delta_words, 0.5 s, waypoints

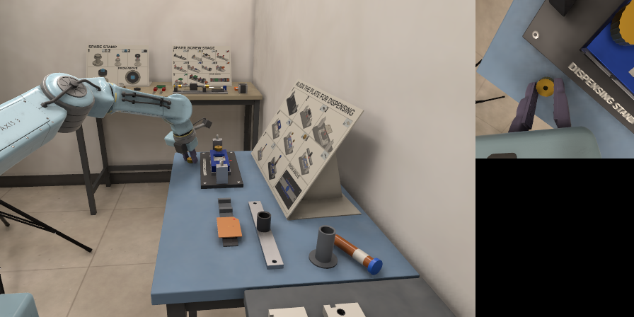R -137 419 990, 19 93 32, 85 0 -52, 24. Camera 436, 1 39 92, 100 -2 0

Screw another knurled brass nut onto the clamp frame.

R right 2 up 10 near 1 tipaway 0 close 24
